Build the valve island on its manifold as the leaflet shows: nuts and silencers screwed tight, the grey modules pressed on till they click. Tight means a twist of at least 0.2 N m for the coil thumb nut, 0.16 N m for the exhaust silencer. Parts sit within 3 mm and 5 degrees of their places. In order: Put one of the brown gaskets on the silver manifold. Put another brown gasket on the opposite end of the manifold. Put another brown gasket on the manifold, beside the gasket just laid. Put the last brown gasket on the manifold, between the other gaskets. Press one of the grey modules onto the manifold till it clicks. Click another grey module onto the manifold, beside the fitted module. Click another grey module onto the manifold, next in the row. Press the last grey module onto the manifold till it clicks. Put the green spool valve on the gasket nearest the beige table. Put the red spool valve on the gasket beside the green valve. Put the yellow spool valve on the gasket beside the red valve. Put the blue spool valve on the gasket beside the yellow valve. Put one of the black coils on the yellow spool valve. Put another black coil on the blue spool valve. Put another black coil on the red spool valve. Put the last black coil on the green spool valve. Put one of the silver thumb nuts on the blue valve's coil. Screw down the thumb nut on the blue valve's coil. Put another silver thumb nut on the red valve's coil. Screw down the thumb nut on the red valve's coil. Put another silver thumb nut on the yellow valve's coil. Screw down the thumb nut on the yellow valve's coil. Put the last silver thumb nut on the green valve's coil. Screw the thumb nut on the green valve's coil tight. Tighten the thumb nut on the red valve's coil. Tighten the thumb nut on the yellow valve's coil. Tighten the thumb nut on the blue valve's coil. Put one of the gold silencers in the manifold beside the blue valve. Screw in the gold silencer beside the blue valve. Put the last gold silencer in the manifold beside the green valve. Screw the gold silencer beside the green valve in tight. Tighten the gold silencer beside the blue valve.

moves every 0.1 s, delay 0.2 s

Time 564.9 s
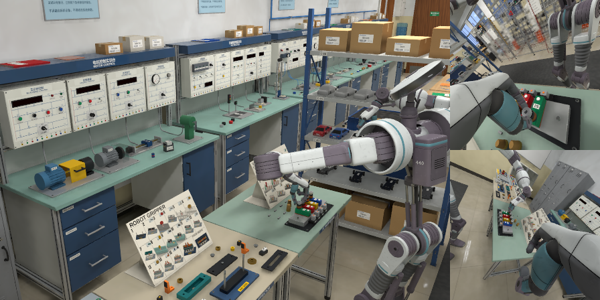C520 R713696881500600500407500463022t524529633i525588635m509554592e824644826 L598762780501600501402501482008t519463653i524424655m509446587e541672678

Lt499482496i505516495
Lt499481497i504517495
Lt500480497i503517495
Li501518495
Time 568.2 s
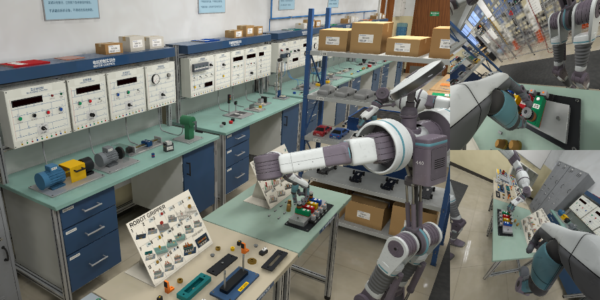C520 R713695881500600500407500463022t524529633i525588635m509554592e824644826 L597763780501600501402501482008t510463654i534422655m509446587e541672678

Lt503500500i498498500m500500504
Lt505501500i494497500m499500506
hold
Li496499500m500500502
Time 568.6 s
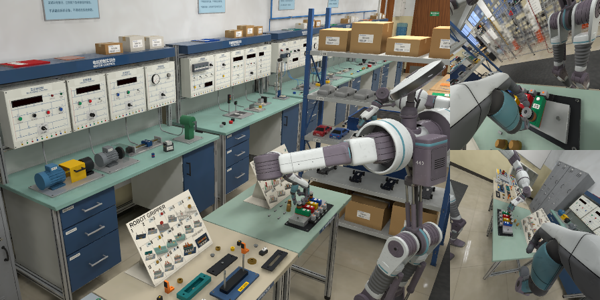C520 R713696881500600500407500463022t524529633i525588635m509554592e824644826 L597763780501600501402501482011t515464654i529419655m509446590e541672678

Lt501499500i499502500
Lt501502500i500499500
Lt500504500i499496500
hold
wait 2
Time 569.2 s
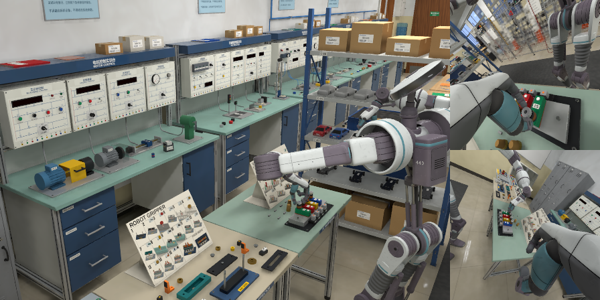C520 R713696881500600500407500463022t524529633i525588635m509554592e824644826 L597763780501600501402501482017t521468654i523416655m509446593e541672678

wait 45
L500499500
L500497500
L500493500
L500489500
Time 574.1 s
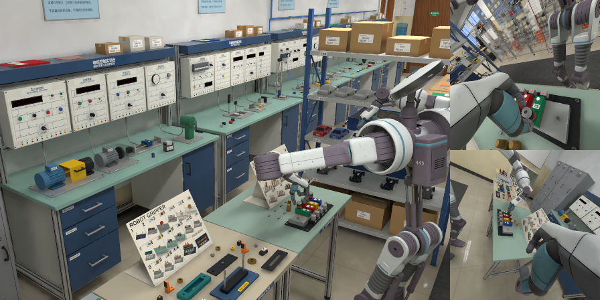C520 R713696881500600500407500463022t524529633i525588635m509554592e824644826 L597762780501600501402501482020t521471654i522414655m509446593e541672678

L500486500
L499484500
L499487500
L500493500
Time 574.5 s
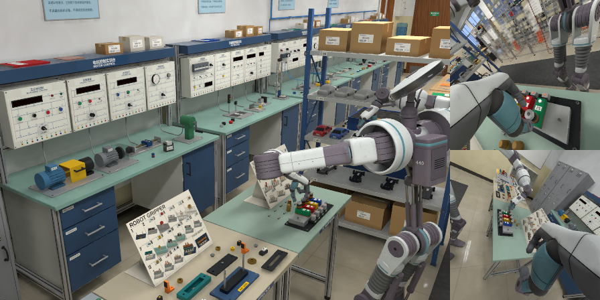C520 R713696881500600500407500463022t524529633i525588635m509554592e824644826 L597758780500600501402501482020t521471654i522414655m509446593e541671677

hold
hold
hold
Lt501502500i500497500m500500501
Lt500511502i500486502m499498515
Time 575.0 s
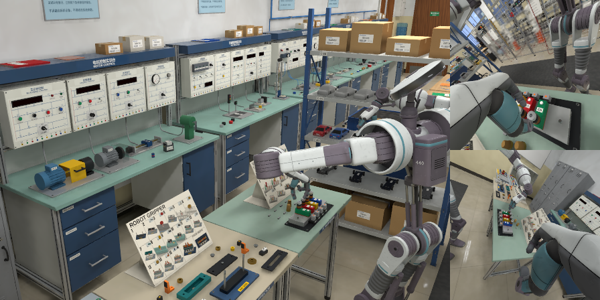C520 R713696881500600500407500463022t524529633i525588635m509554592e824644826 L597755780500600501402501482020t521471654i522414655m509446593e541669676

Lt500527502i503475502m498485541
Lt501533500i507466499m497452556
Lt501531496i510473497m500430542
Li508483497m502441518
Lm503471501
